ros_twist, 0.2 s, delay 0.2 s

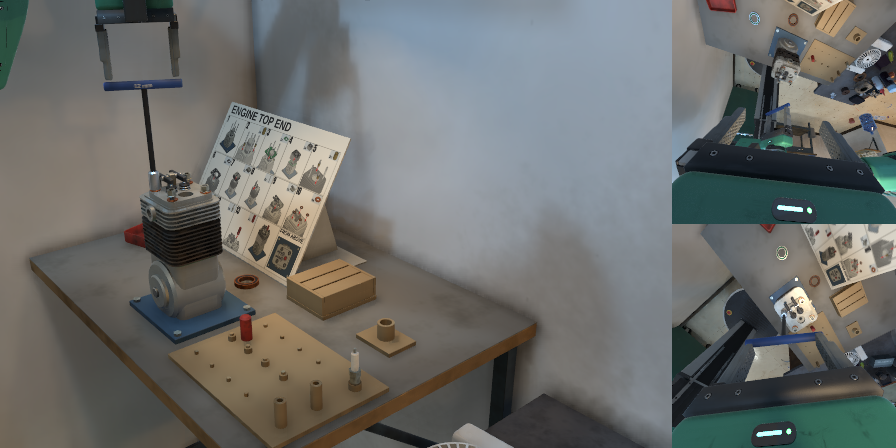R 372 -64 415, 0 0 -100, 78 -62 0, 90. L 603 -60 559, -55 -7 -83, -1 -100 9, 110. Base. Camera -347 -987 610, 74 56 -38, 60 -80 -1

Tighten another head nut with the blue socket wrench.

right_twist: {linear: {x: 0.001, y: 0.000, z: -0.085}, angular: {x: 0.00, y: 0.00, z: 0.14}}
right_gripper: {position: 0.090}
left_twist: {linear: {x: 0.000, y: 0.000, z: 0.000}, angular: {x: 0.00, y: 0.00, z: 0.00}}
left_gripper: {position: 0.110}
cmd_vel: {linear: {x: 0.000, y: 0.000}, angular: {z: 0.00}}
